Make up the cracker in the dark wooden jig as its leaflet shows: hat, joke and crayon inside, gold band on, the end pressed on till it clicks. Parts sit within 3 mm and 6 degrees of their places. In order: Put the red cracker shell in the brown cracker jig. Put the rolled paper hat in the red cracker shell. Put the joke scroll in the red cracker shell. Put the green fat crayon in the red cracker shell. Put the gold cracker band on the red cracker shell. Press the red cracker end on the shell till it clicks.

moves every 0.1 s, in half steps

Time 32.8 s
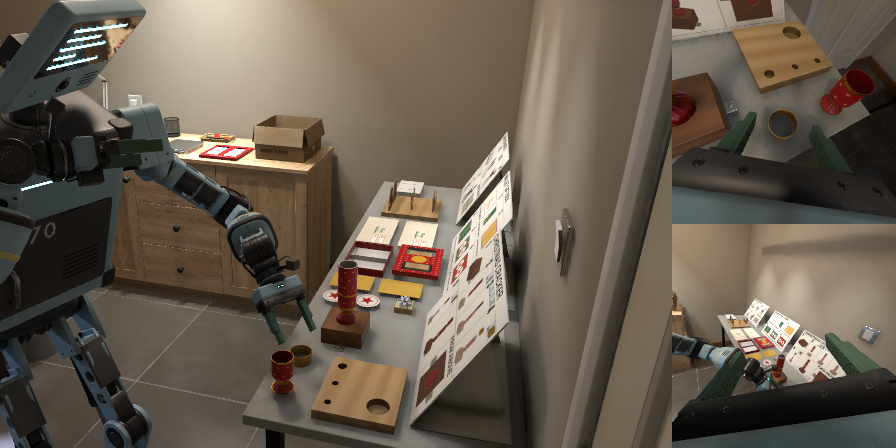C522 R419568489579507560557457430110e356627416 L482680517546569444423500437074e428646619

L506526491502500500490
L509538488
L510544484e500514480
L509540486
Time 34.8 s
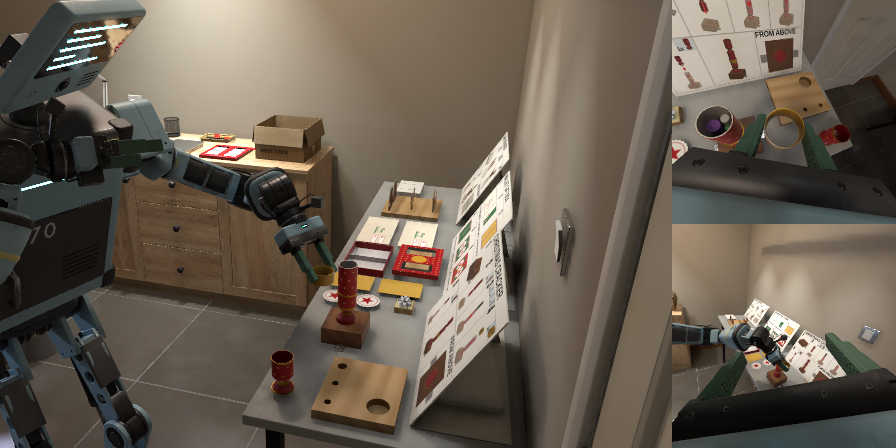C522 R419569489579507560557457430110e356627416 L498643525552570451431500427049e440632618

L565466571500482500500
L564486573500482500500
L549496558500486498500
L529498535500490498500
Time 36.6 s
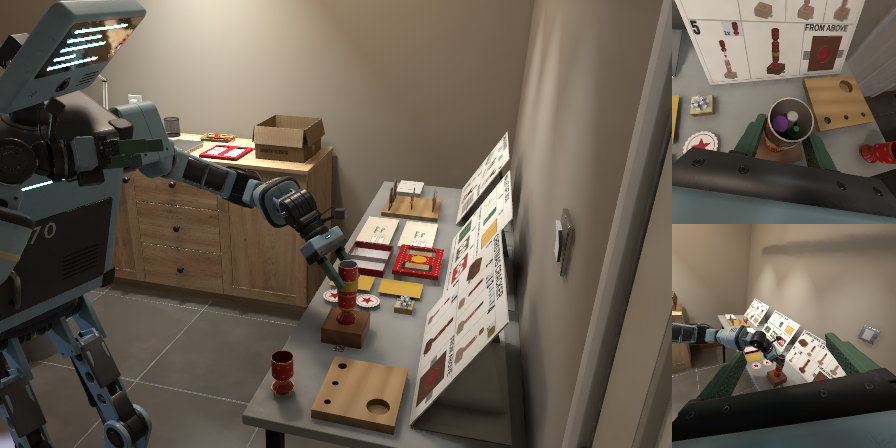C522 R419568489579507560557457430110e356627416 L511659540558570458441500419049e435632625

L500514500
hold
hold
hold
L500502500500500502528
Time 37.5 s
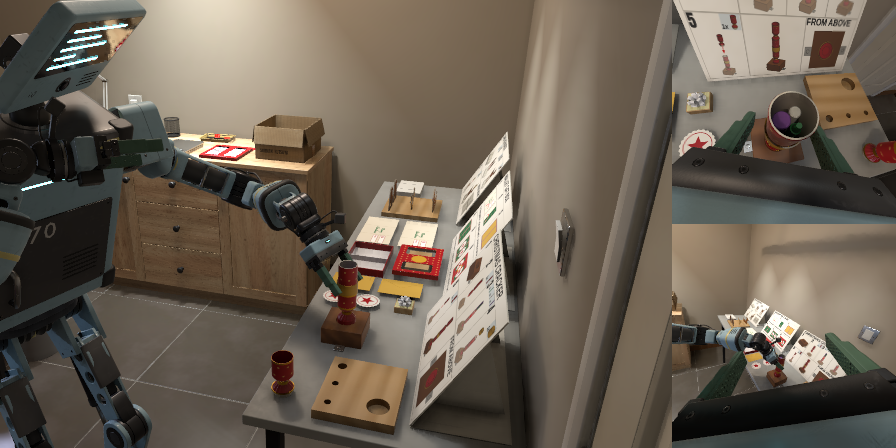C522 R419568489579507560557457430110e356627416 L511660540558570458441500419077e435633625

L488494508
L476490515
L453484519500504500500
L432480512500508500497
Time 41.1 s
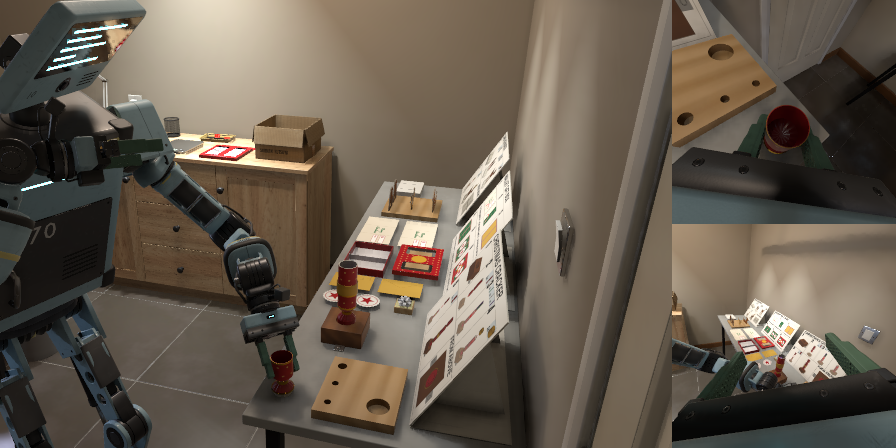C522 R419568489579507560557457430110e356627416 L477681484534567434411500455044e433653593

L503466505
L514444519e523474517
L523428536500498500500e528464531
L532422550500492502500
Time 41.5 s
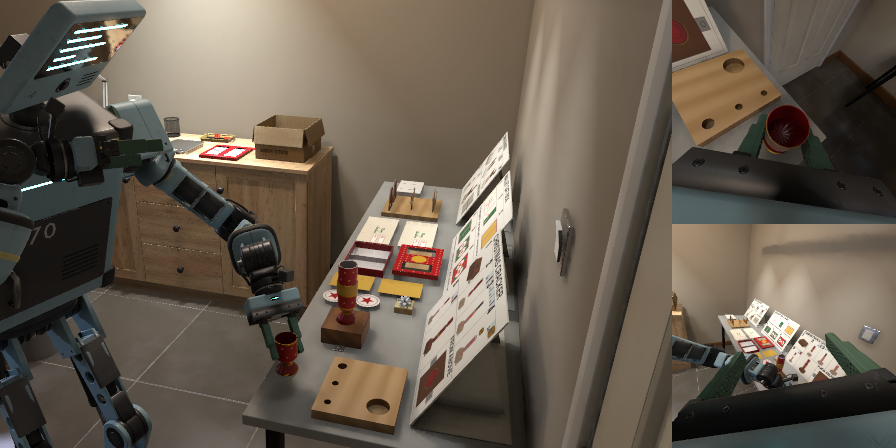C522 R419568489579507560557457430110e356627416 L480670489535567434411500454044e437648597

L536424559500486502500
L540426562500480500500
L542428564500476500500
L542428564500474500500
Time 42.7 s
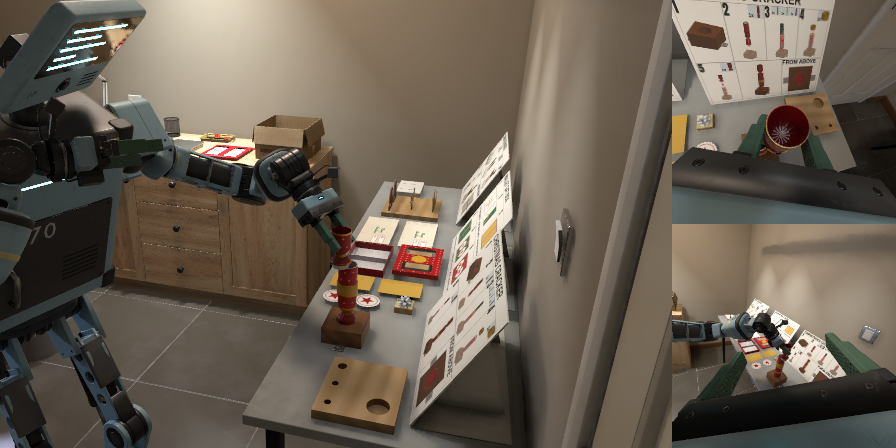C522 R419568489579507560557457430110e356627416 L508630534559567456441499419044e442626620

L527500536
L513502515502498498500
L503502503
L500500500500500500500
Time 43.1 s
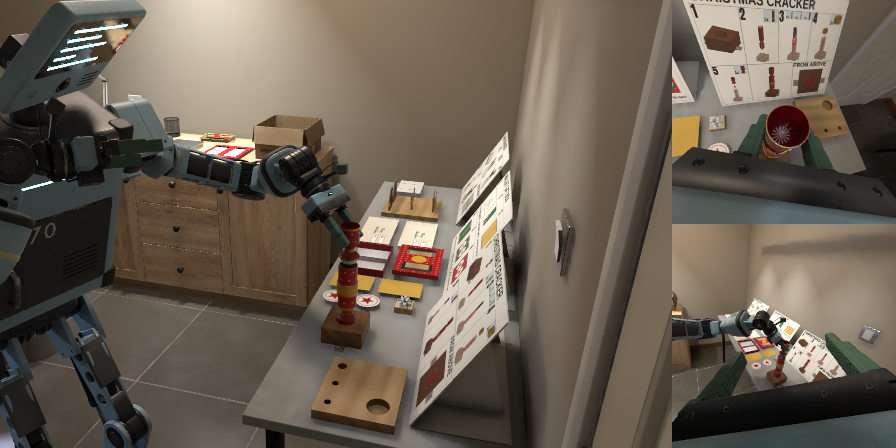C522 R419568489579507560557457430110e356627416 L512630539560567457442500419044e442625622

hold
hold
L498508500
L498514500
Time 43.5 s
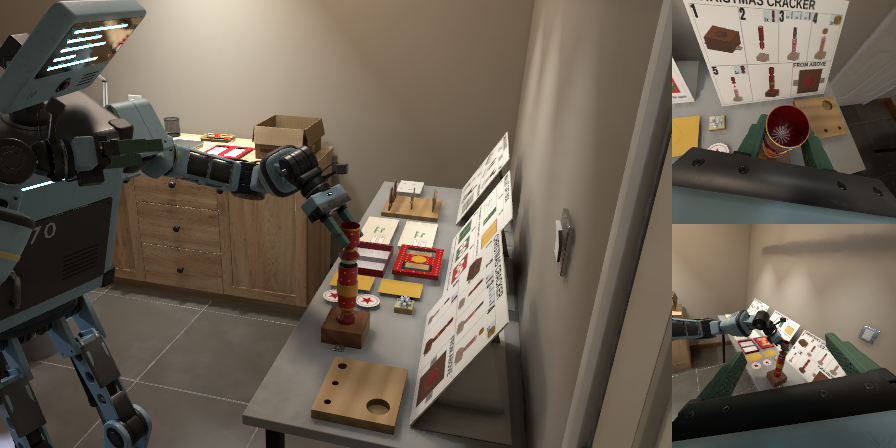C522 R419568489579507560557457430110e356627416 L512631539560567457442500419044e441625622

L498514502
L500514502
L500514500
L500516500
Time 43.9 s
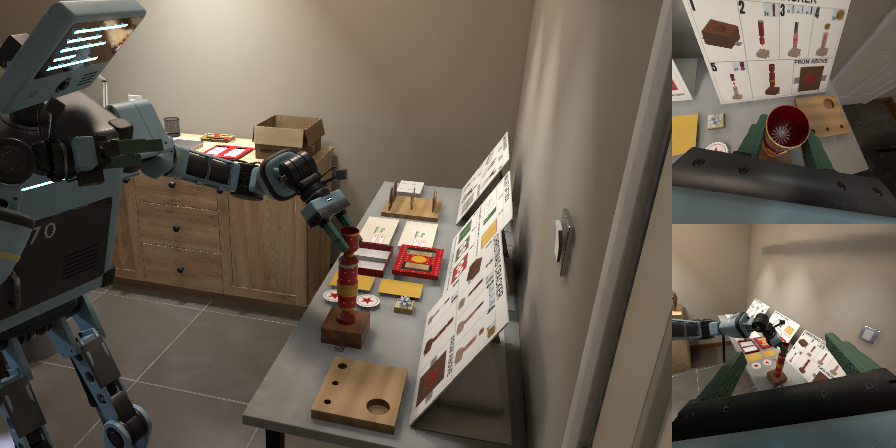C522 R419568489579507560557457430110e356627416 L512634539560567457442500419044e440626623

L500516500
L500514500
L500512500
L500514500
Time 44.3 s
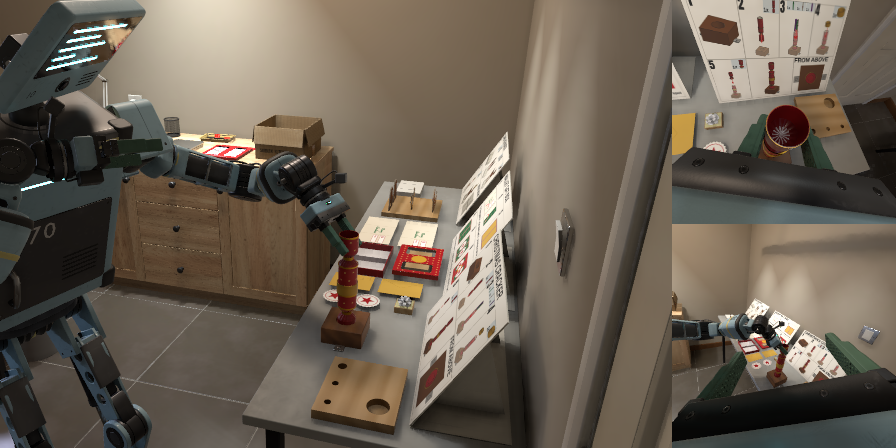C522 R419568489579507560557457430110e356627416 L512636539560567456441499419044e440627624

hold
hold
hold
L502506500
L502498500
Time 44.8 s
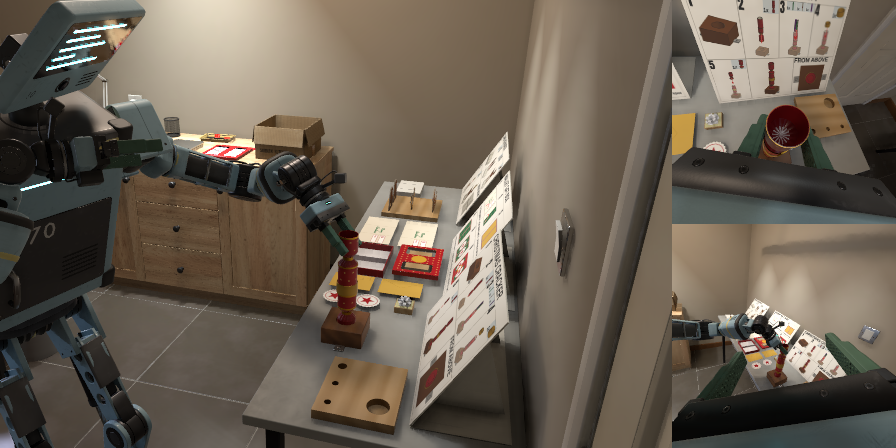C522 R419569489579507560557457430110e356627416 L511636539560567456441499419044e440627624

L502490500
L500484500
hold
hold
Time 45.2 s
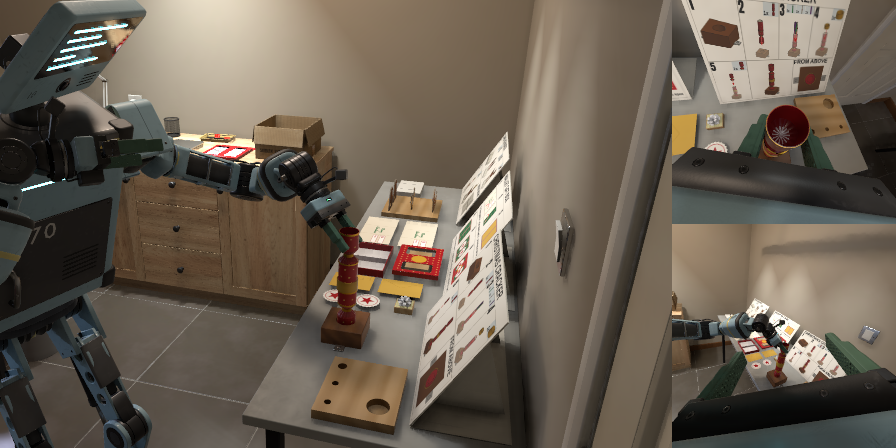C522 R419568489579507560557457430110e356627416 L512633539560567456442499419044e440626623

hold
L502506502
L500512502
L500512500
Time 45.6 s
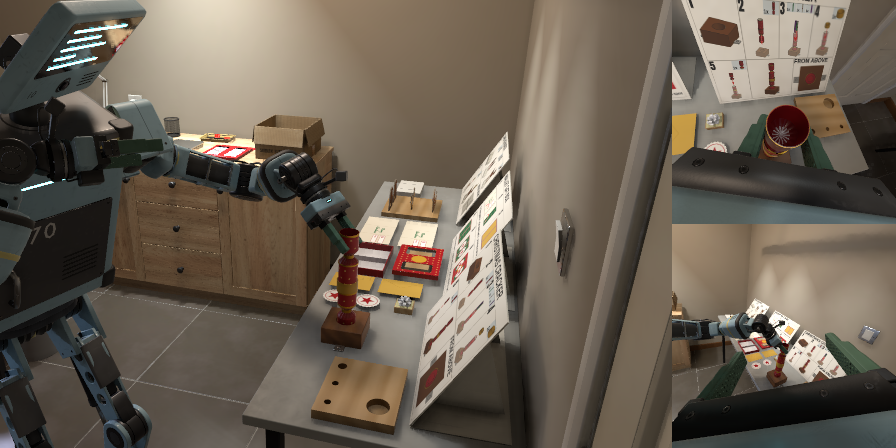C522 R419568489579507560557457430110e356627416 L512635539560567456441499419044e440626623

L500508500500500500535
hold
hold
hold
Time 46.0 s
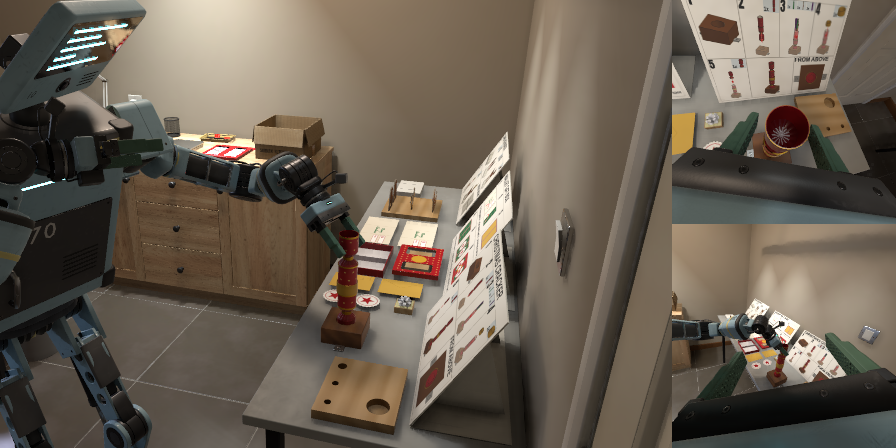C522 R419568489579507560557457430110e356627416 L512636539560567456441499419076e440627624

hold
hold
L500498502
L492492507
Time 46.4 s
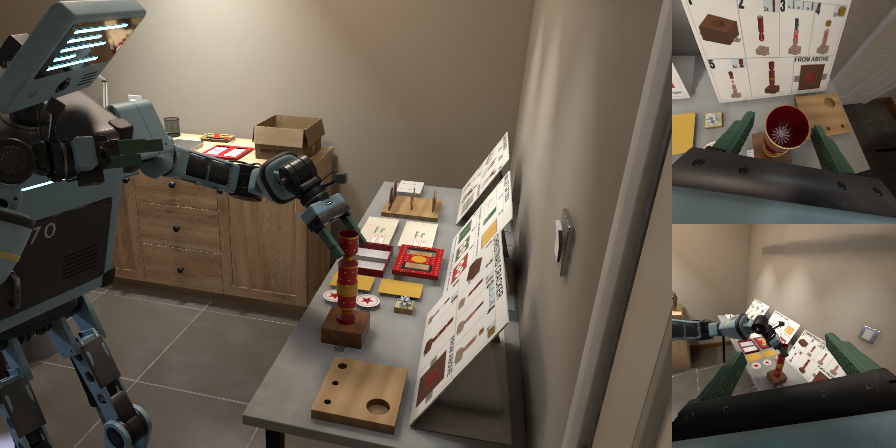C522 R419568489579507560557457430110e356627416 L512636539560567456441499419079e440627624

L483482513500500500509
L466466525
L454450535500500500521
L447442540
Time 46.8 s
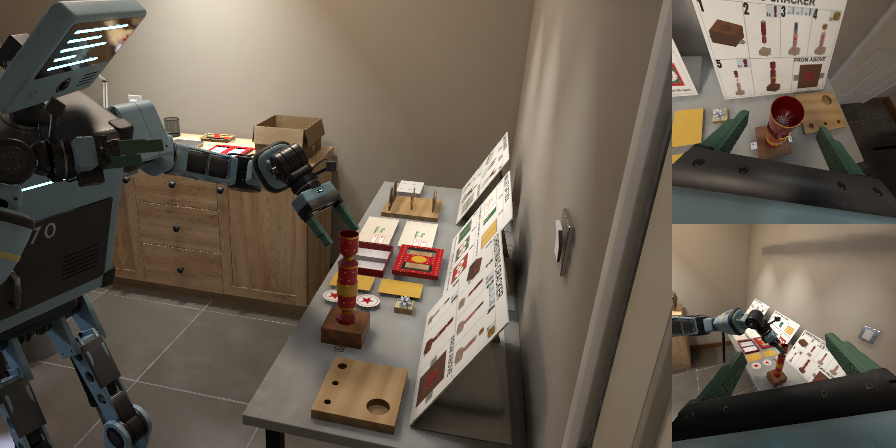C522 R419568489579507560557457430110e356627416 L505628544560567456442499419101e437621631

L449446538e478438555
L462460527e481448543
L476476517e486464526
L490488508e493480513
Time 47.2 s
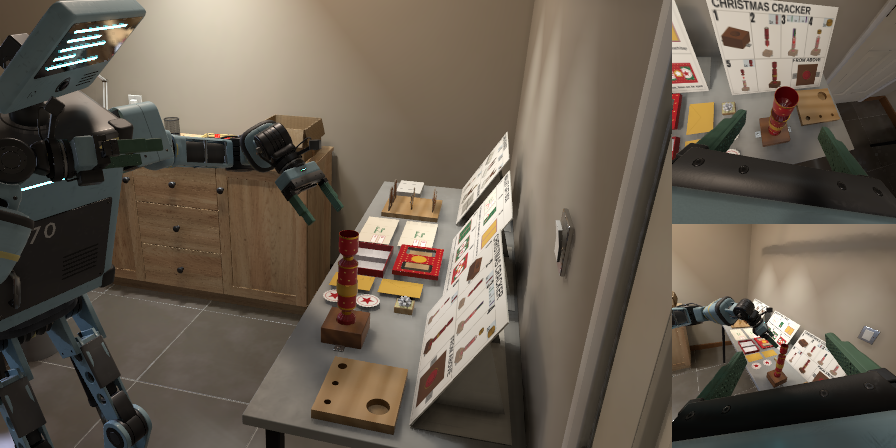C522 R419568489579507560557457430110e356627416 L496620550560567456441499419100e433610640

hold
hold
hold
hold
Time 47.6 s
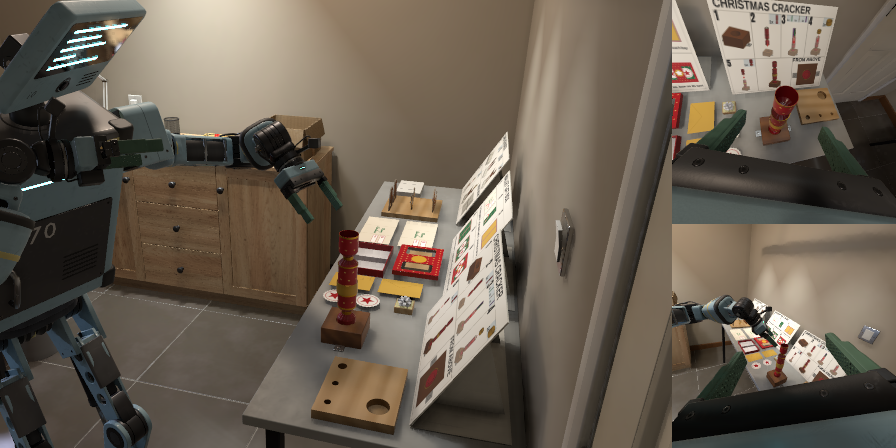C522 R419568489579507560557457430110e356627416 L496619551560567456441499419100e433609641

hold
hold
hold
hold
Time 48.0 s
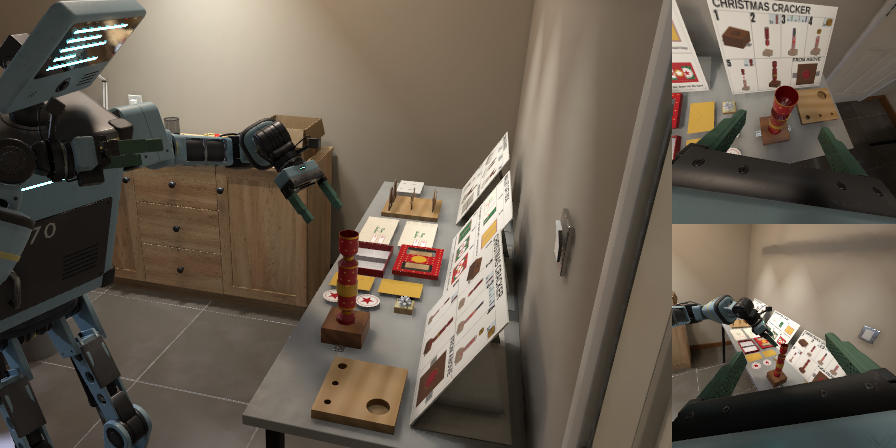C522 R419568489579507560557457430110e356627416 L496619551560567456441499419100e433609641

done
